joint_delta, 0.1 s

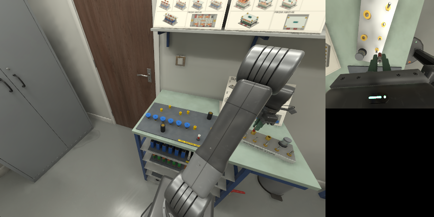R joints 26 40 71 0 70 56, 535 -300 1025, 0 1 -100, -99 -14 0, 13. Torso joints 480. Base. Camera -88 29 1533, 73 28 -63, 36 -93 0

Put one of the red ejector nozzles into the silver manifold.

R532553410498534469494 B500500500
